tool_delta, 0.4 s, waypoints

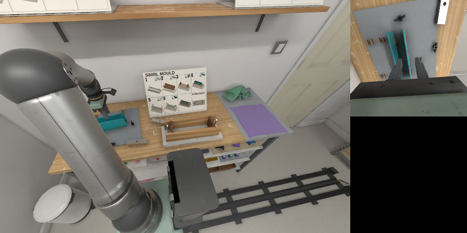R -382 510 477, 0 100 0, 22 -1 -98, 30. Base. Head -100 48. Camera 1526, 0 74 67, 100 0 0

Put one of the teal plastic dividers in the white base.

R484495562501500494500
